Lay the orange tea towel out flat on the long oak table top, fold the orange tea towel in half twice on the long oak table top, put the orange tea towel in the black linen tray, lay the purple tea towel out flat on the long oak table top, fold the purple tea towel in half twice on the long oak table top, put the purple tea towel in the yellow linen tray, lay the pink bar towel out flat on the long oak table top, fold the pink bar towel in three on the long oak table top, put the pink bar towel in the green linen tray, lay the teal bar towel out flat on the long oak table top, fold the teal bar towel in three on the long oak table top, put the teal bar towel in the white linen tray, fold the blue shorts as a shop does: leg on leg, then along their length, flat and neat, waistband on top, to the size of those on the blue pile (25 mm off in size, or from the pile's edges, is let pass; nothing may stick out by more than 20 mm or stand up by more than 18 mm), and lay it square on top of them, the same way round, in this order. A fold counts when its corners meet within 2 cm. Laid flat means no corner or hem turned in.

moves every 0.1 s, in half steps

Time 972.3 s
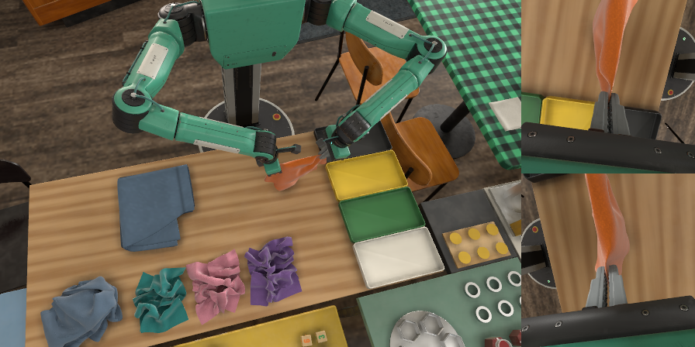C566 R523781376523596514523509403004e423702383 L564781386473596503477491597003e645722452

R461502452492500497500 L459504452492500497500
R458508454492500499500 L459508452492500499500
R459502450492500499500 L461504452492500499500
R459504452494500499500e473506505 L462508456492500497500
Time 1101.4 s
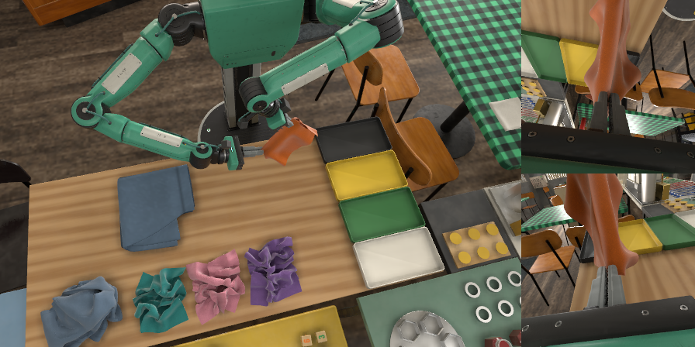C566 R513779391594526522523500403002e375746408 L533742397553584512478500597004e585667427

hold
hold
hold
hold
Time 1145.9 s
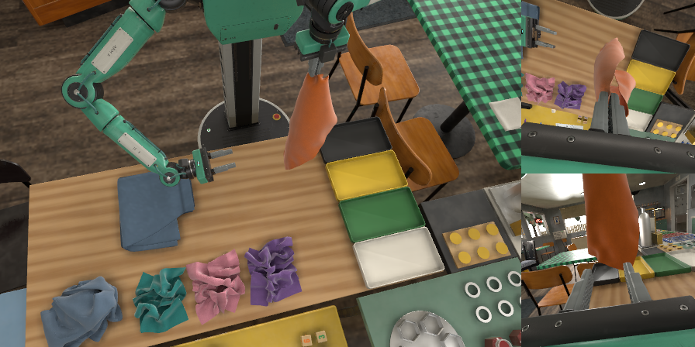C566 R488772381597488523523500403042e372730418 L541679394500600500595500532002e617631448

hold
hold
hold
hold
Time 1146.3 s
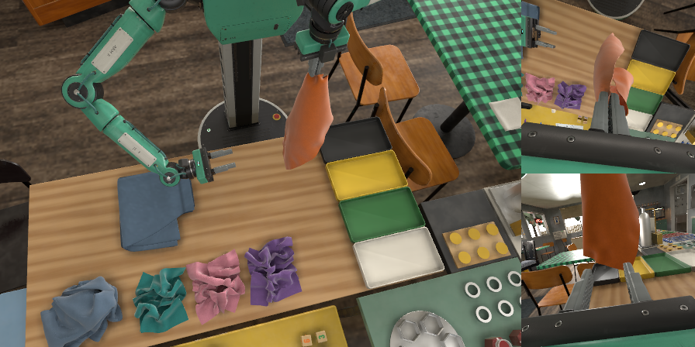C566 R488772381597488523523500403042e372730418 L541679394500600500595500532002e617631448

hold
hold
hold
hold
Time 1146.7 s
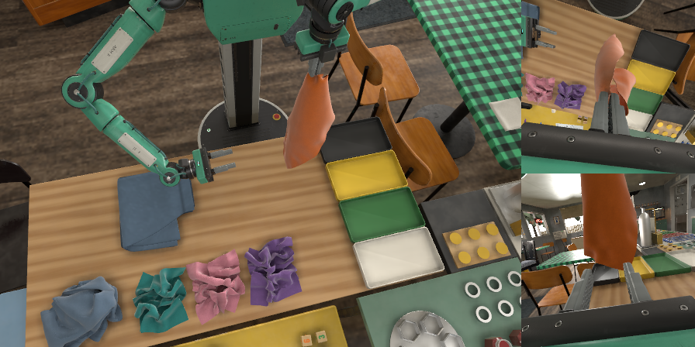C566 R488772381597488523523500403042e372730418 L541679394500600500595500532002e617631448

hold
hold
hold
hold
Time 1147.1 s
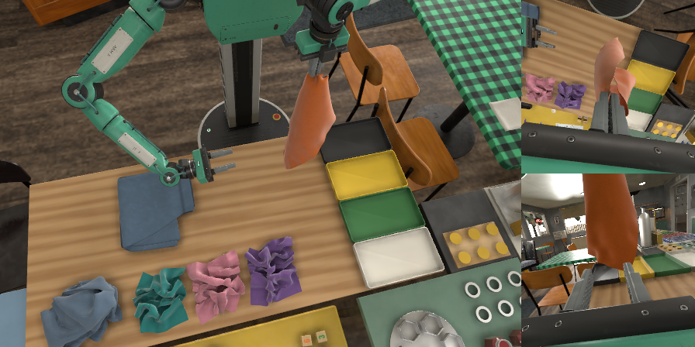C566 R488772381597488523523500403042e372730418 L541679394500600500595500532002e617631448

hold
hold
hold
hold
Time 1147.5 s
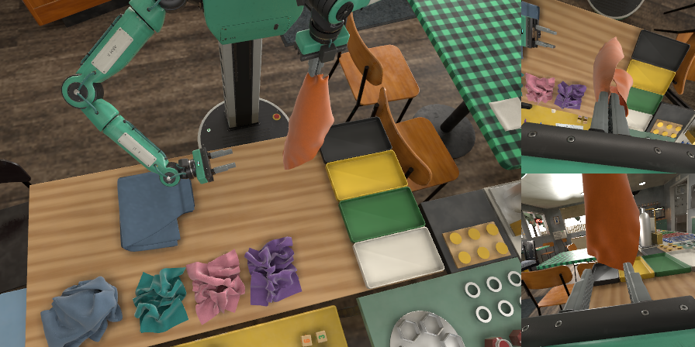C566 R488772381597488523523500403042e372730418 L541679394500600500595500532002e617631448

hold
hold
hold
hold
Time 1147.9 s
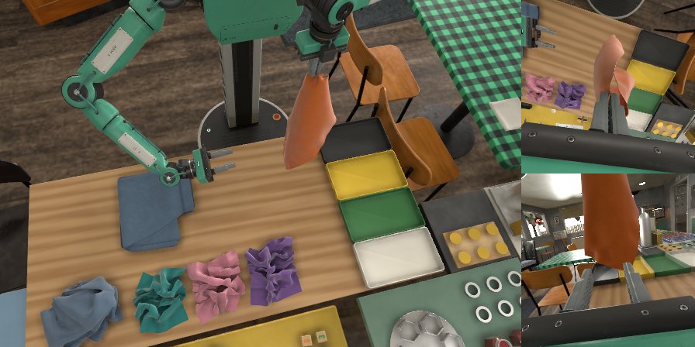C566 R488772381597488523523500403042e372730418 L541679394500600500595500532002e617631448

hold
hold
hold
hold
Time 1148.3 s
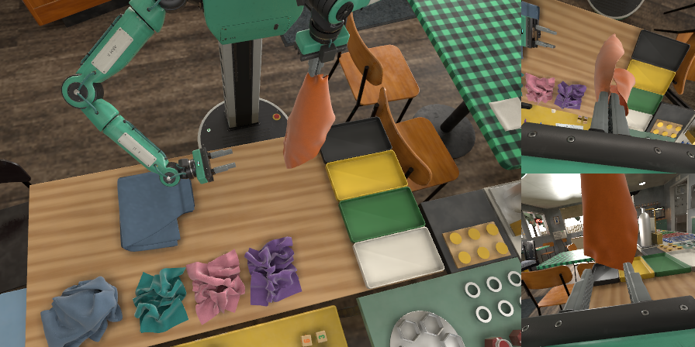C566 R488772381597488523523500403042e372730418 L541679394500600500595500532002e617631448

hold
hold
hold
hold
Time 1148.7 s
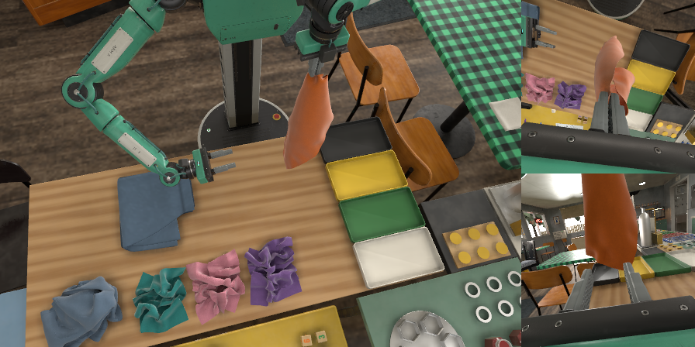C566 R488772381597488523523500403042e372730418 L541679394500600500595500532002e617631448

hold
hold
hold
hold
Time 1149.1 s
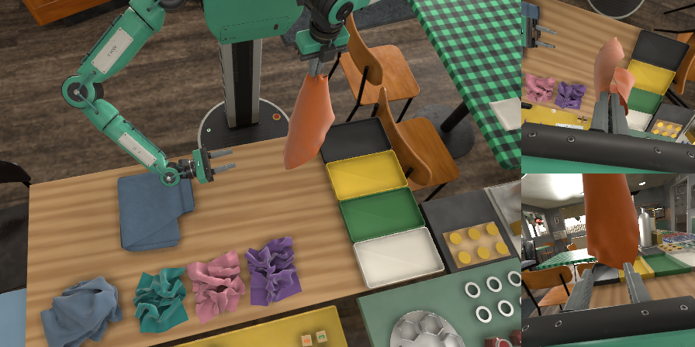C566 R488772381597488523523500403042e372730418 L541679394500600500595500532002e617631448

hold
hold
hold
hold
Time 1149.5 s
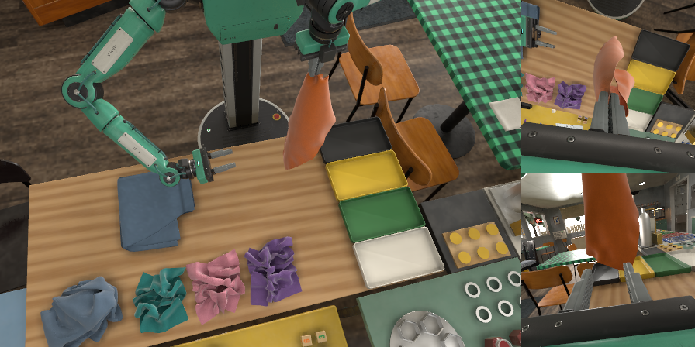C566 R488772381597488523523500403042e372730418 L541679394500600500595500532002e617631448

hold
hold
hold
hold
hold
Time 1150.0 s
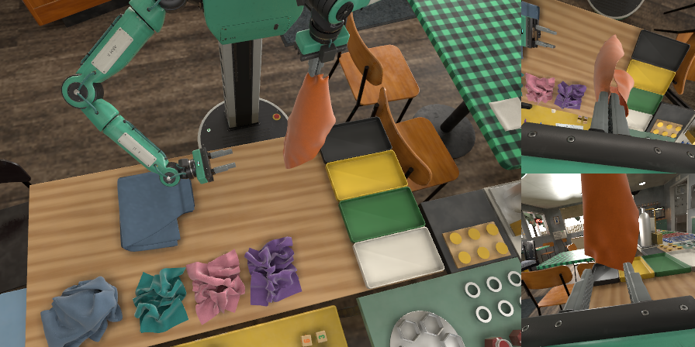C566 R488772381597488523523500403042e372730418 L541679394500600500595500532002e617631448

hold
hold
hold
hold
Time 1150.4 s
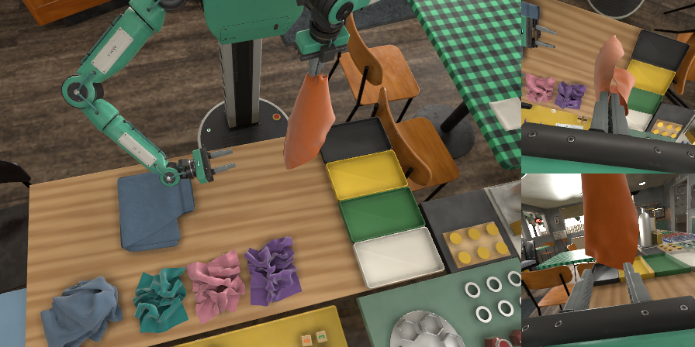C566 R488772381597488523523500403042e372730418 L541679394500600500595500532002e617631448

hold
hold
hold
hold
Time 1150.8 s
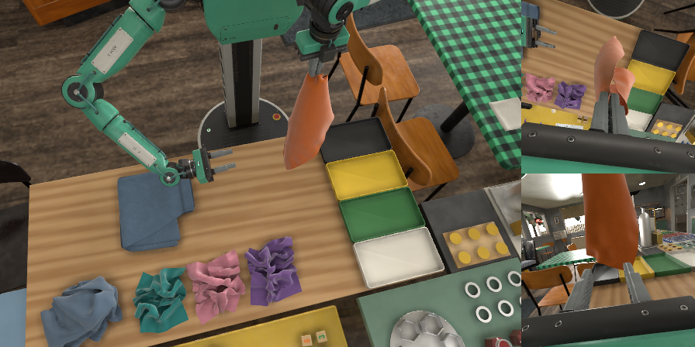C566 R488772381597488523523500403042e372730418 L541679394500600500595500532002e617631448

hold
R502498504500502500500 L502498504500486502500
L502498504500474502500
R502498504500504498500 L502498504500470500500
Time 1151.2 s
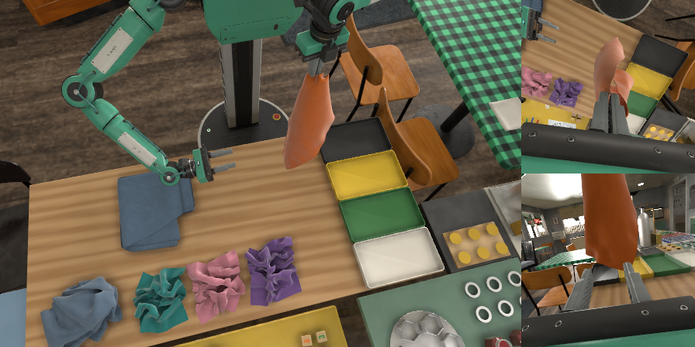C566 R488772381597487522522500402042e372730419 L541679394500600500590500543002e617631448

L500498504500468500500
R500500502500504500500 L500498502500468500500
R500500502500504500500 L502498502500470500500e493486507
R502500502500504500500 L504498504500470500500
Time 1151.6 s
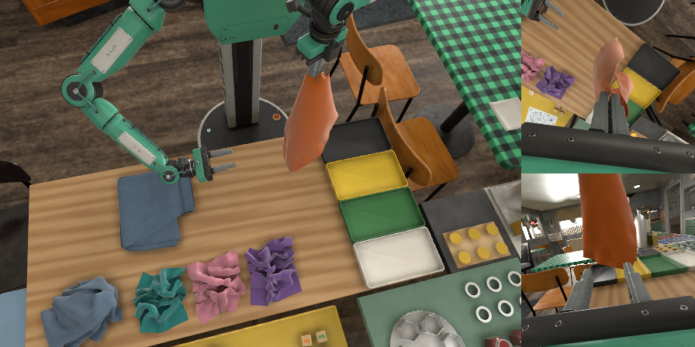C566 R488772381597487519519500402042e371731420 L541679394500600500578500563002e616628450

R502498502500504498500 L502498504500468500500
R502498504500504498500 L502498504498468500500
R502500504 L502498502498470500500
R502500504498504500500 L502498502500470500500
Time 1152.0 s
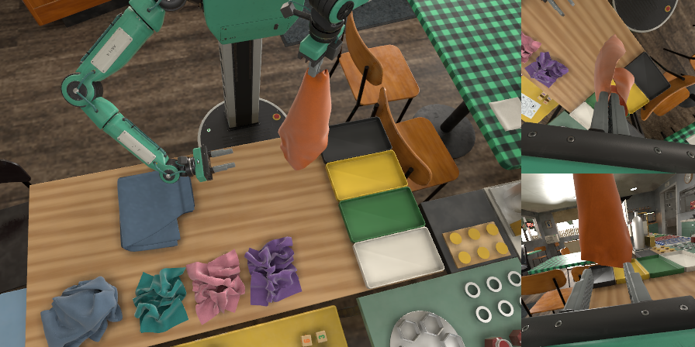C566 R488772381598486516517500401042e371731421 L541679394500600500561500579002e615626451

L502498502500468500500
R502500504500504500500 L502498504500468500500e491488507
R502500504500504498500 L502498504500470500500e491488507
R502498504500504498500 L504498504500470500500e493490505
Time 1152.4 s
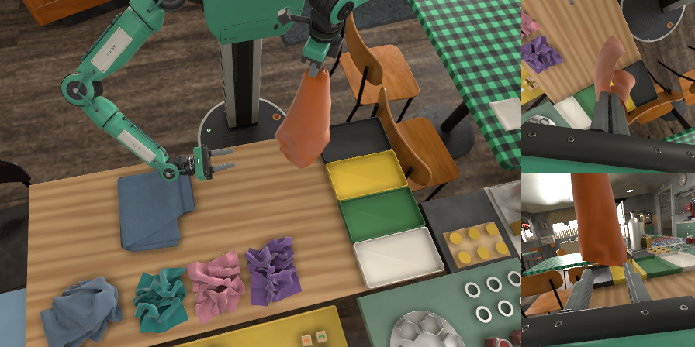C566 R488773382598485513513500401042e370732422 L541679394500600500542500591002e613623453

R502498502500504500500 L504498504500468500500e493490505
R502500502500504500500 L502500502500468500500e493490505
R502500504500504500500 L502500502500470500500
R500500504500504498500 L502498504500470500500
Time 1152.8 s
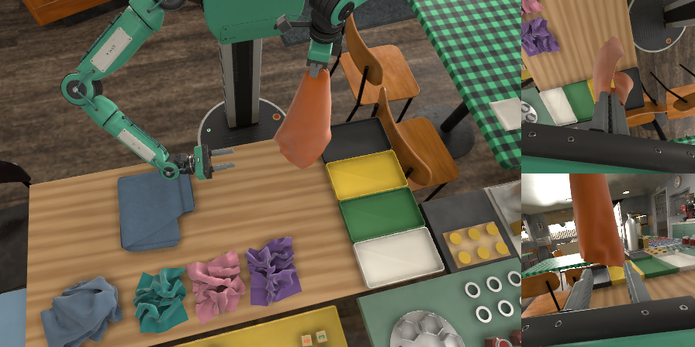C566 R488773382598485510511500401042e370732423 L541679394500600501519499598002e612621455

R500500502500504498500 L502496504498468500500
L502498504498468500500
R502498504500504500500 L502498504500470500500
R502500504 L502498502500470500500e489488505
